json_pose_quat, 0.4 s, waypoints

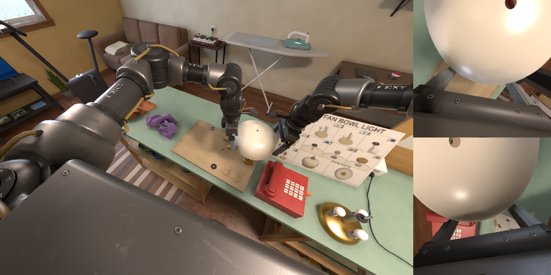R 573 -124 188, -4 19 -98, 98 21 0, 110. L 535 58 187, 3 -19 -98, -98 -21 1, 110. Base. Head 22 53. Camera 120 27 704, 56 23 -80, 37 -93 0
{"right": {"position": [0.573, -0.124, 0.188], "rotation": [0.076, -0.626, -0.774, -0.061], "gripper": 0.110}, "left": {"position": [0.535, 0.058, 0.187], "rotation": [0.062, 0.774, -0.626, 0.071], "gripper": 0.110}, "base": [0.000, 0.000, 0.000], "head": [0.381, 0.921]}

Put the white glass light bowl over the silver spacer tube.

{"right": {"position": [0.572, -0.117, 0.190], "rotation": [0.083, -0.627, -0.772, -0.067]}, "left": {"position": [0.535, 0.052, 0.190], "rotation": [0.067, 0.772, -0.627, 0.082]}, "base": [0.000, 0.000, -0.011]}
